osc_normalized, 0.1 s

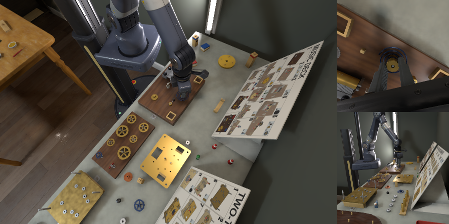R 375 -209 67, 0 -1 -100, 45 -89 1, 23. Base. Camera 470 -598 720, -18 39 -90, 96 27 -8

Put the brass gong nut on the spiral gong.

[0.000, 0.000, 0.000, -0.002, -0.003, -0.329, 0.74, 0.000, 0.000, 0.000]
